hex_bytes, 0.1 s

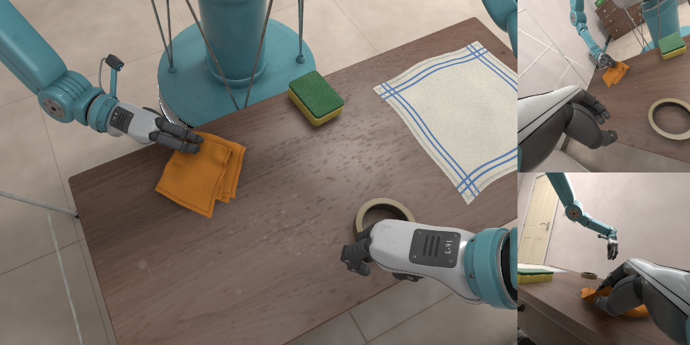R -112 572 361, 80 60 2, 46 -59 -66, 1, tips 15 40 123, 21 55 125, 5 56 125. L 150 462 115, 0 100 0, 94 0 -35, 24, tips 15 -27 124, 21 -67 125, 4 -67 125. Camera 1099, 0 89 46, 100 0 0

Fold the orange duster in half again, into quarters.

8057F57FA800800800FFF7FE7D581180783E81880881E803800800800800800800D238007CD800800833800800833800
